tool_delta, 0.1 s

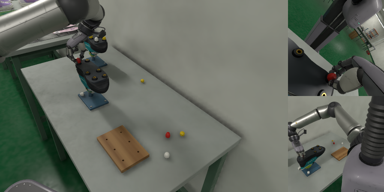R -262 436 810, 0 100 0, -91 0 -41, 6, tips 8 29 103, 21 48 105, 4 46 103, -8 36 47. Base. Camera 619, 1 61 80, 100 -2 0

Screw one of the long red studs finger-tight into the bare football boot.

R501499500500500517494t515521491i497488496m501495497r500499501 B500500500
